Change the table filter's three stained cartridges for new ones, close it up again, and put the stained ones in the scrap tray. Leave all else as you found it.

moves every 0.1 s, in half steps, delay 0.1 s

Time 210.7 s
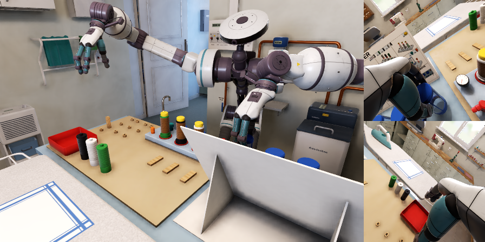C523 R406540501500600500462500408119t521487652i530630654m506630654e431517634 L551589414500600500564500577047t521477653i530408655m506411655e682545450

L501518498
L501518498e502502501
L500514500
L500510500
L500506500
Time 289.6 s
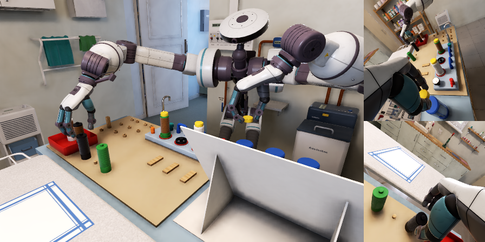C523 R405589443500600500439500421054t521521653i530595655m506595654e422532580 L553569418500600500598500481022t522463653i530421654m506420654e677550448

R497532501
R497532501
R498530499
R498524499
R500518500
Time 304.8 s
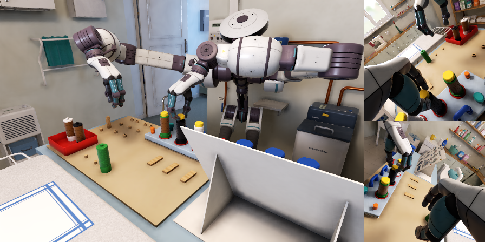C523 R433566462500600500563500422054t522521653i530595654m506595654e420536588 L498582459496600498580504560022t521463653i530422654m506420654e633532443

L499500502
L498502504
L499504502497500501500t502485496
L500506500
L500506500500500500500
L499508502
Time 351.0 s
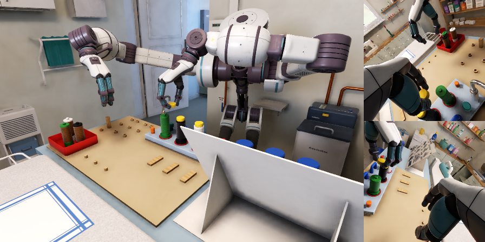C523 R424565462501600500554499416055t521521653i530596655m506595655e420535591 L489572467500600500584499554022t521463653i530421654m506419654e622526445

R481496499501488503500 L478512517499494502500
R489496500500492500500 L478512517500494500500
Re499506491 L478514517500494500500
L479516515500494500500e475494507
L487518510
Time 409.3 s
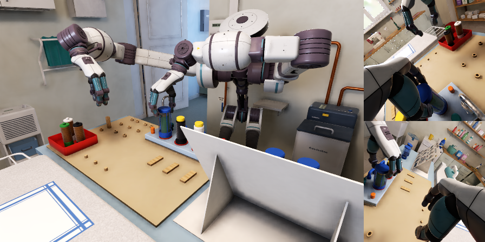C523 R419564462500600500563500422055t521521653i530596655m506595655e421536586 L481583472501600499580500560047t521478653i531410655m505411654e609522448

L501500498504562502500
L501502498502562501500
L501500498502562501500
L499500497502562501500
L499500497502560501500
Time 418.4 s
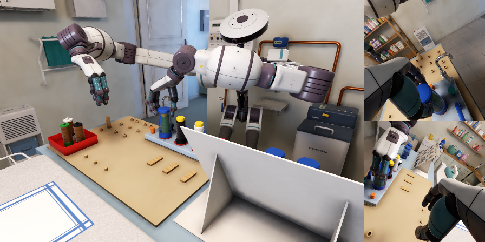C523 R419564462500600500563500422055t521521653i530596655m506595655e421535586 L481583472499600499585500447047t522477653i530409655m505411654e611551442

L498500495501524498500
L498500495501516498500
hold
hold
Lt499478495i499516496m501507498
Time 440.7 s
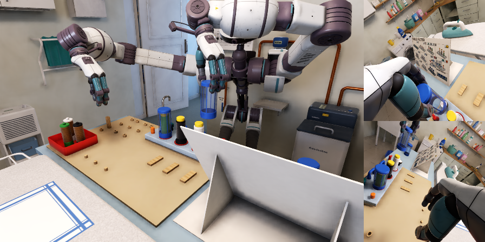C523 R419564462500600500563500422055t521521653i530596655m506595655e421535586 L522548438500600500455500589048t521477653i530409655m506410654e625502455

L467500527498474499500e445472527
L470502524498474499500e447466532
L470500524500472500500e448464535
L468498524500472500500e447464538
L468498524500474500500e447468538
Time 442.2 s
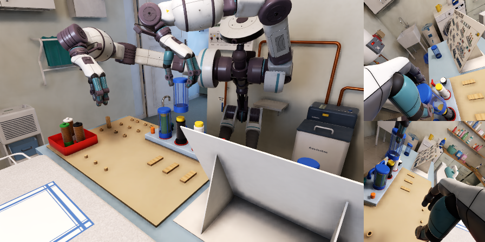C523 R419564462500600500563500422055t521521653i530596655m506595655e421535586 L498549457500600499407500537048t521477653i530409655m506410654e584484482

L497520501e497514488
L500518500e499514487
L500514500e500510489
Le500506494
hold
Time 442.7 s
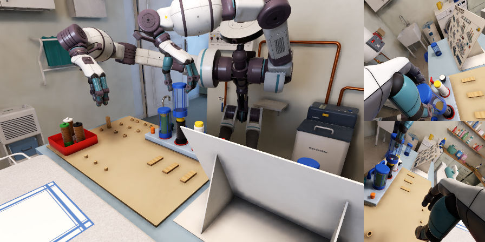C523 R419564462500600500563500422055t521521653i530596655m506595655e421535586 L498554457500600500407500536048t521477653i530409655m506410654e583487480

L502500501
hold
L500500500
L500502500
L500506500t500476495m501510497
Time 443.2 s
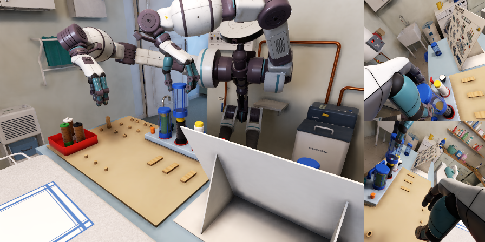C523 R419564462500600500563500422055t521521653i530596655m506595655e421535586 L498554457500600500407500536048t521477653i530409655m506410654e583487480

L501510498501500498500
L501514498
L501520498e499516487
L501524498e501522481
L500530500e500524478
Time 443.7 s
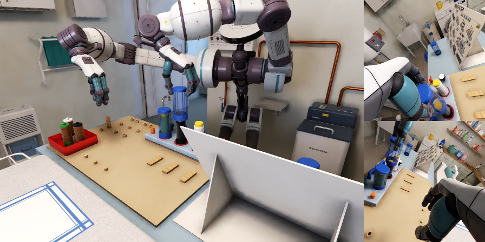C523 R419564462500600500563500422055t521521653i530596655m506595655e421535586 L498558457501600500407500536048t521478653i530409654m506410654e583489478

L500536500e499528478
L500538500e499530478
L500538500e499532478
L500536500e499530478
L499540502e497532477
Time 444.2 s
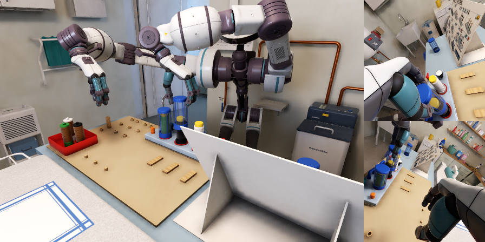C523 R419565462500600500563500422055t521521653i530596655m506595655e421535586 L498568457501600500407500536048t521478653i530409654m506410654e583497472

L499538502e498530480
L501534503e499530482
L502528501e500524485
L502520501e500518489
L502512501t502476496
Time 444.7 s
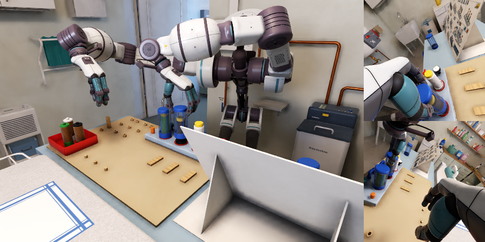C523 R419564462500600500563500422055t521521653i530596655m506595655e421535586 L498577457501600500407500536048t521478653i530409654m506410654e582505467

L500508500
hold
L500500500
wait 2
L500502500
hold
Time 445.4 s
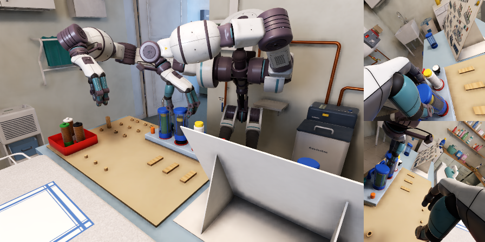C523 R419564462500600500563500422055t521521653i530596655m506595655e421535586 L498579457501600500407500536048t521478653i530410654m506410654e582507466

L500504500
L500506500
L500508500
L500506500
L500506500
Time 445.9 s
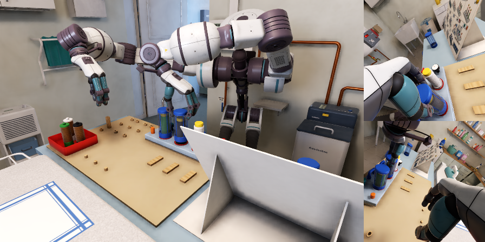C523 R419564462500600500563500422055t521521653i530596655m506595655e421535586 L498581457500600500407500536048t521478653i530410654m506410654e582507465

L500504500e499512493
L500506500
L500508500t503475495
hold
hold
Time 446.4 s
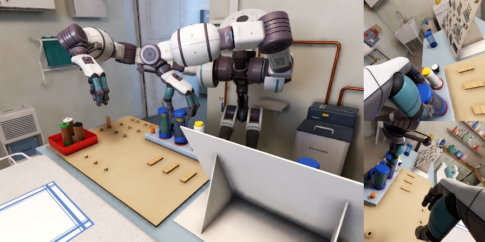C523 R419564462500600500563500422055t521521653i530596655m506595655e421535586 L498581457500600500407500536048t521478653i530410654m506410654e582509464

L500506500501506498500t503472494i499518497m500510497
L500506500501512498500t503471493i499518496m500511496
L500506500500518500500i499519496e505480509
L500506500500526500500e507464518
L500506500500532500500e512470512
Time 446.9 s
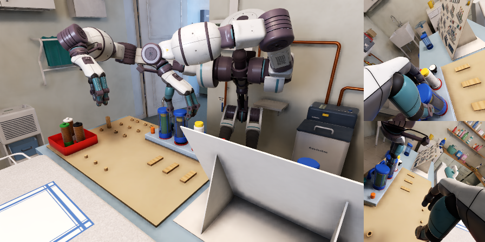C523 R419564462500600500563500422055t521521653i530596655m506595655e421535586 L498581457500600500411500545047t523478653i530409655m505411654e583507465

L501506498500538500500t500471494m501510497e520484500
L501506498500546500500e526488494
L501504498501552498500e531494487
L501506498501552498500e538506477
L501506498500552500500
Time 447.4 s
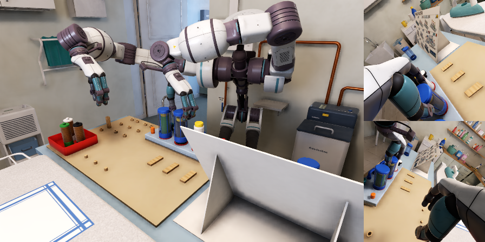C523 R419564462500600500563499422055t521521653i530596655m506595655e421535586 L498581457501600500436500577047t522478653i530410655m505411654e589502465

L501506498500554500500
L501506498500554500500
L500506500500554500500
L502506501500554500500e551522472
L500506500500554500500e554548460
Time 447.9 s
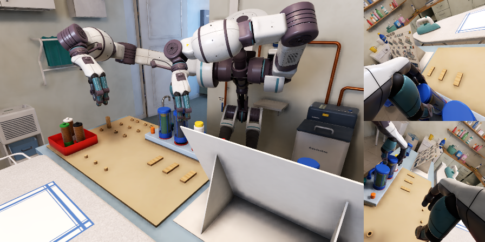C523 R419564462500600500563499422055t521521653i530596655m506595655e421535586 L498581457501600500481500598047t522478653i530410655m505411654e600503460

L501506498500554500500e554550460
L501504498499552502500e556534469
L501506498501552503500t500470493e557522478
L501506498502554501500e556522480
L501506498500554500500e556524480
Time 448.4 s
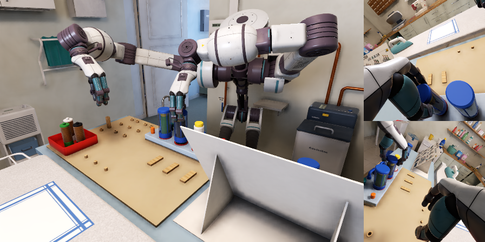C523 R419564462500600500563500422055t521521653i530596655m506595655e421535586 L498581457501600500530500595047t522478653i530410655m505411654e615512452

L501506498500554500500e553528481
L501506498500554500500e551532482
L502504496501554503500e553534483
L502504496501554503500e547534485
L502504496502552501500e540536487
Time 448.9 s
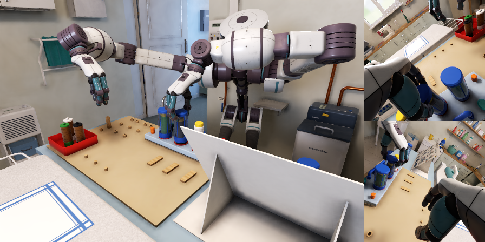C523 R419564462500600500563500422055t521521653i530596655m506595655e421535586 L498581458501600499573500568047t522478653i530410655m505411654e628519447

L500504496502552501500e536538487
L500504496500554500500e531538487
L502504496499554502500e524538489
L502502494502548501500t499470493
L502502494502542501500
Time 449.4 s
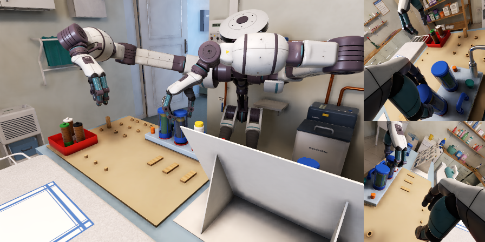C523 R419564462500600500563500422055t521521653i530596655m506595655e421536586 L498581458500600499597500526047t522478653i530410655m505411654e636528444

L500502496502534501500
L500502496502528501500
L500502496500522500500
L500502494500516500500e501508498
hold
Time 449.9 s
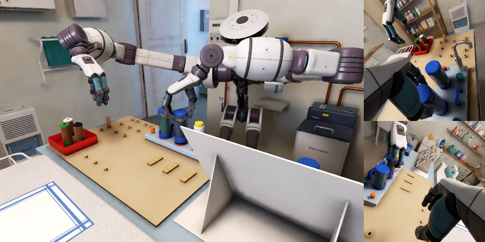C523 R419564462500600500563500422055t521521653i530596655m506595655e421536586 L498581458500600499600500499047t522478653i530410655m506411654e637536442

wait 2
L500504496t499485498i500509498m501505499
Lt500501500i500501500m500501500
Li500499500m500499500
L500504496
Lt499500500i499499500m500499500
Lt499500500m500499500
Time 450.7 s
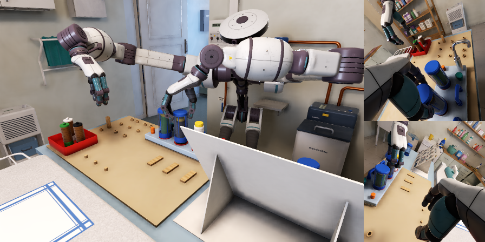C523 R419564462500600500563500422055t521521653i530596655m506595655e421536586 L498582457500600499600500497051t523480653i530408655m506410654e637536442

Lt499504500i500495500m500495500
Lt499507499i500491499m500492500
Lt499505500
Lt500501500i500497500m500495500
Lt500498500
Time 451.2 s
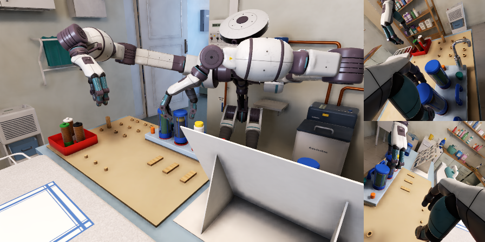C523 R419564462500600500563500422055t521521653i530596655m506595655e421536586 L498582457500600499600500497066t521486653i530399654m506402654e637536442

hold
L500498500500494500500i500501500
L501496498502480501500
L503496499502464501500
L501498503500448500500
L501500503498436499500e488466508
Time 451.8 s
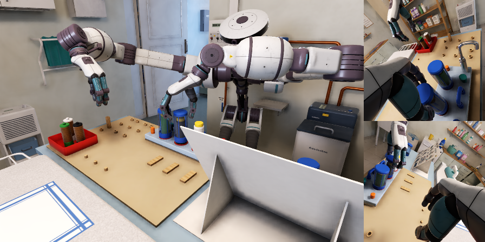C523 R419564462500600500563500422055t521521653i530596655m506595655e421536586 L498581457500600501599500512064t521484653i530400655m506400654e638533443

L499500502498426499500e468506498
L497502501500420500500e453510498
L498504499500414500500
L497500501496412498500
L498498504497412497500e413454522
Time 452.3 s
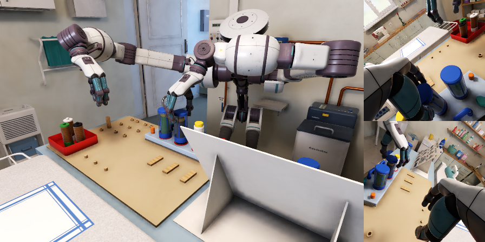C523 R419565462500600500563500422055t521521653i530596655m506595655e421535586 L498581457499600502568499574064t521484653i530400655m506400654e629529444

L498498504499412497500e409444531
L497500501497412497500e405448536
L498502499497410497500e404470533
L498500499499410497500e409460542
L499502502500412496500e415454547
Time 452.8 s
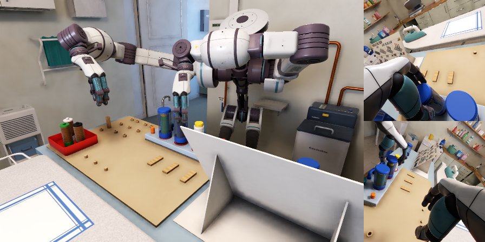C523 R419564462500600500563500422055t521521653i530596655m506595655e421535586 L498581457498600500490499600064t521484653i530400655m506400654e606518451

L499498502500412496500e418456550
L499498502500412496500e425464549
L500500500499412497500
L500500500501420498500e449506522
L501500498502442496500e463496521
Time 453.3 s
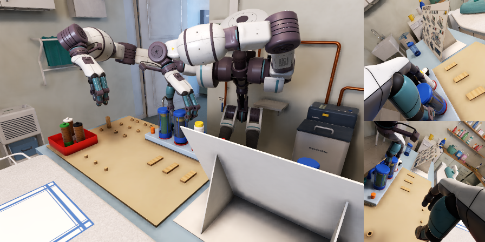C523 R419564462500600500563500422055t521521653i530596655m506595655e421535586 L498581457499600499419499559064t521484653i530400655m506400654e587510462

L500500500501466498500e478492517
L499498502500486500500
L499500502501496498500
L500500500
Lt500497500i500503500m500502500
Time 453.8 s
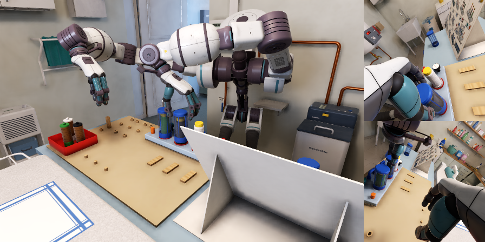C523 R419564462500600500563500422055t521521653i530596655m506595655e421536586 L498581457500600499405500532064t521484653i530400655m506400654e582509465

Lt500495500i500505500m500504500
Lt500495500i500505500m500504500
Lt500496500i500505500m500504500
Lt500496500i500505500m500504500
Li500501500m500504500
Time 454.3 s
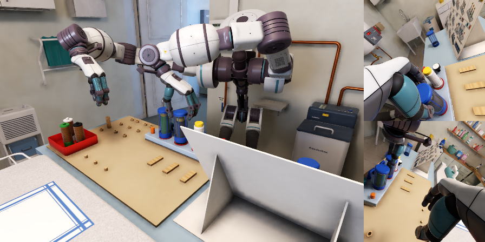C523 R419564462500600500563500422055t521521653i530596655m506595655e421536586 L498581457500600500405500532054t522479653i530406655m506404654e581509465

L500500500500504500500t500501500i500499500m500504500
L500500500500510500500m500504501
L500500500500518500500t500492499i500506499m500501500e507488503
L497500501500526500500t501481497i500513498m500504499e509470510
L497500501500534500500t502471494i500519496m501508497e513462514
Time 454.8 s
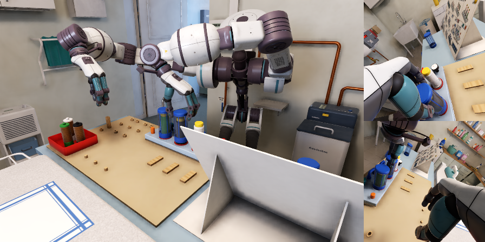C523 R419564462500600500563500422055t521521653i530596655m506595655e421536586 L498581457500600500408500539051t522479653i530406655m505408655e582508465

L500498500499544502500e524468506
L502498501500552500500t502473494i499520496m501510497e535480495
L501498498500556500500i499520496e540494482
L501498498502558501500e547504476
L500500500501560503500
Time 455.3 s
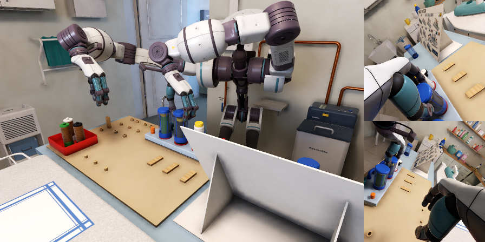C523 R419564462500600500563500422055t521521653i530596655m506595655e421535586 L498581457501600500433501574048t522476653i530408654m506409654e589502465

L500500500499560502500
L500500500499560502500
L501500498500560500500e558518470
L501500498500560500500e563548455
L501500498501558503500e564552456
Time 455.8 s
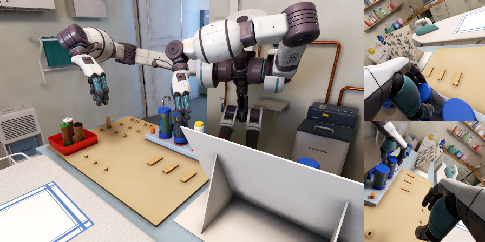C523 R419564462500600500563500422055t521521653i530596655m506595655e421535586 L498582458501600500485500599047t521476653i530408654m506409654e603504458

L502500496501558503500
L501500498501560503500
L499500497502560501500
L501500498502560501500e562526483
L501500498501560503500t502471493m500508498e561526484
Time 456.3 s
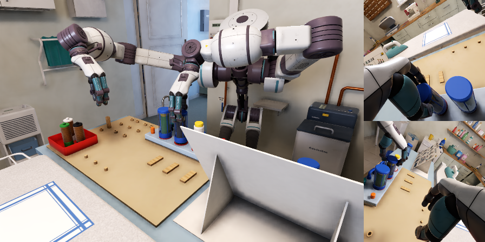C523 R419564462500600500563500422055t521521653i530596655m506595655e421535586 L498582458501600500541500591047t522477653i531408654m506410654e619514450

L500500496501560503500e557532483
L500500496502560501500
L500500496502560501500
L500500496502560501500
L500500496504558502500e529540488
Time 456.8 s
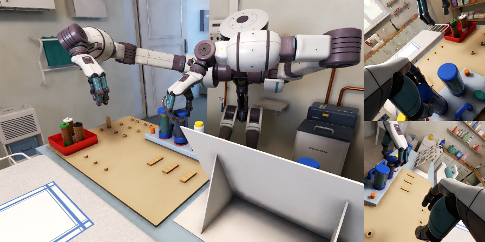C523 R419564462500600500563500422055t521521653i530596655m506595655e421535586 L498582458501600499584500554047t523477653i531409654m505410654e633523445

L499500497504554502500e522536490
L499500497502548501500e511540489
L499500497502542501500e504536491
L499500497502534501500e500526494
L499500497503524499500e498522495
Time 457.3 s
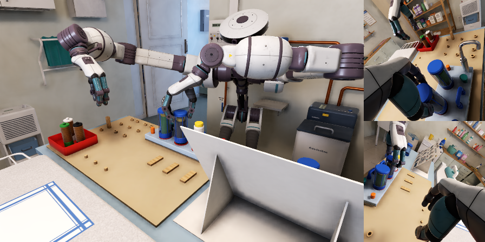C523 R419565462500600500563500422055t521521653i530596655m506595655e421535586 L498582458500600499600500508047t523476653i531408654m505410654e637533442

L499500497503516499500e495520496
Le496508498
hold
Lt499472493
hold
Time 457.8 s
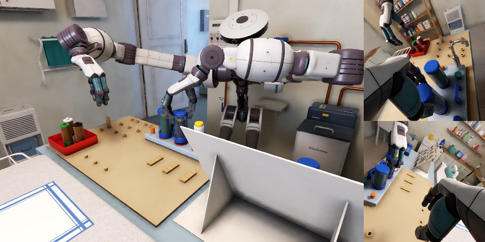C523 R419564462500600500563500422055t521521653i530596655m506595655e421535586 L498582457500600499600500494047t524476653i531408655m505410654e637537442

Lt499483497i499512498m501504499
Lt500497500i500502500m500501500
Lt500501500i500499500m500499500
hold
Li500499500m500499500
Lt499500500m500499500
Lt499503500i500496500m500496500
Lt498507500i499492500m500492500
Li499493500
